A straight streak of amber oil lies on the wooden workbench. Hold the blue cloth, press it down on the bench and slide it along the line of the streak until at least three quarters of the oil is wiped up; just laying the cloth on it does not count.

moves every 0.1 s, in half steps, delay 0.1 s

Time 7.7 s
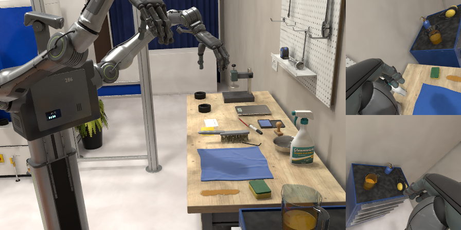C521 R485539522500600500569500427114t518487647i525624648m505625649r485625645l467623622e408547538 L539593633504600502425501566094t518499648i525387650m505387649r485387645l467386626e478545726

L550582488498488495500
L545580484498488495500t500501500
L540582481498486495500
L537588478498486495500
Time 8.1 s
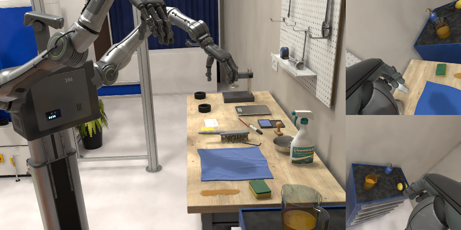C521 R485539522500600500569500427114t518487647i525624648m505625649r485625645l467623622e408547539 L550610631505600502420503560096t518501648i525388650m505387649r485387645l467386626e478532712

L532590475497486496500
L528590473497486496500
L524586474497486496500
L516578475497488496500
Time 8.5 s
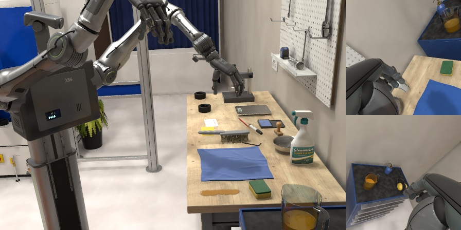C521 R485539522500600500569500427114t518487647i525624648m505625649r485625645l467623622e408547539 L555623628506600502416504554096t518501648i525388650m505387649r485387645l467386626e481527697

L508568477496490498500
L503554484496492498500
L498536490498494499500
L495518496
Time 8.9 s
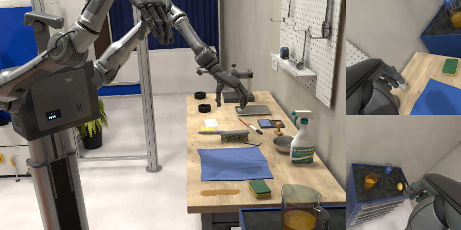C521 R485539522500600500569500427114t518487647i525624648m505625649r485625645l467623622e408547539 L559636624507600501413506549096t518501648i525388650m505387649r485387645l467386626e485527681

hold
hold
hold
L497496501
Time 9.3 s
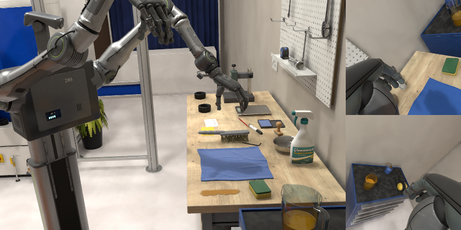C521 R485539522500600500569500427114t518487647i525624648m505625649r485625645l467623622e408547539 L559639623507600501412506547096t518501648i525388650m505387649r485387645l467386626e486527678

hold
hold
hold
hold
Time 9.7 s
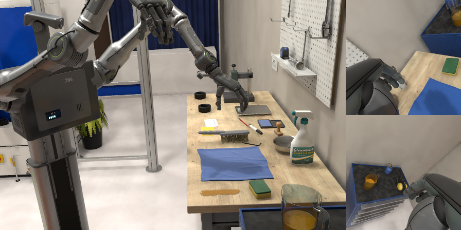C521 R485539522500600500569500427114t518487647i525624648m505625649r485625645l467623622e408547539 L559639623507600501412506547096t518501648i525388650m505387649r485387645l467386626e486527678

L495496502
L492494503
hold
L493494501
